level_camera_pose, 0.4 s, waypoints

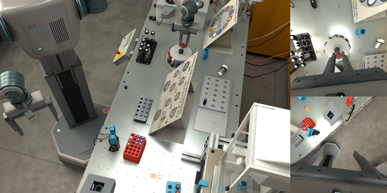R -412 949 505, 0 100 0, -90 0 -44, 128. L 221 1197 1167, -1 100 1, 96 1 -28, 24. Base. Camera 2254, 0 83 56, 100 0 0
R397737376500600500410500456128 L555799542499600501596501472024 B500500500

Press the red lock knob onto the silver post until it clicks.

L553804543499600501596501472000
